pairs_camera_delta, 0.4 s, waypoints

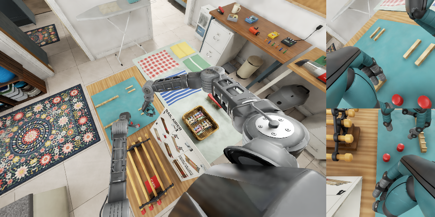R -76 42 807, 51 60 62, -86 41 31, 5, tips 15 37 124, 23 56 125, 6 57 125, -10 40 66. L -247 91 797, -5 42 91, 25 88 -39, 42, tips 15 -18 125, 23 -75 126, 6 -76 125, -10 -40 66. Base. Camera 1733, 0 -42 -91

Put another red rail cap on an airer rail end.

R: position x=+0 y=+1 z=+0 rotation rx=-0.3 ry=-0.4 rz=+0.2 grip=+1 thumb thumb_x=+0 thumb_y=+0 thumb_z=+0 middle middle_x=+0 middle_y=+0 middle_z=-1 ring ring_x=+0 ring_y=+0 ring_z=+0 | L: position x=-10 y=-6 z=+11 rotation rx=-0.2 ry=+1.8 rz=-2.6 grip=+1 thumb thumb_x=+0 thumb_y=+0 thumb_z=+0 middle middle_x=+0 middle_y=+0 middle_z=+0 ring ring_x=+0 ring_y=+0 ring_z=+0 | base forward=+1 left=-1 turn_left=+0.0
